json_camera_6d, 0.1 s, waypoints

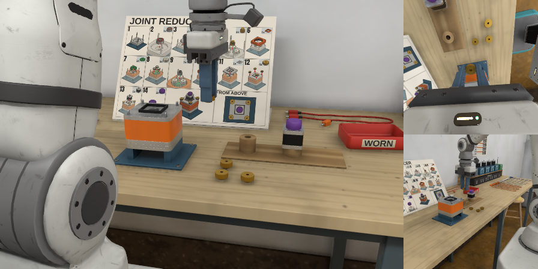R 14 -80 752, 1 94 35, -32 34 -88, 23. Base. Camera 334, -1 -94 -35
{"arm": {"position": [0.014, -0.080, 0.752], "rotation": [0.946, 0.102, -0.308, -0.324, 0.335, -0.885], "gripper": 0.023}, "base": [0.000, 0.000, 0.000]}

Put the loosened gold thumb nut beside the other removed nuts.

{"arm": {"position": [0.024, -0.078, 0.748], "rotation": [0.909, 0.132, -0.396, -0.417, 0.319, -0.851], "gripper": 0.017}, "base": [0.000, 0.000, 0.000]}
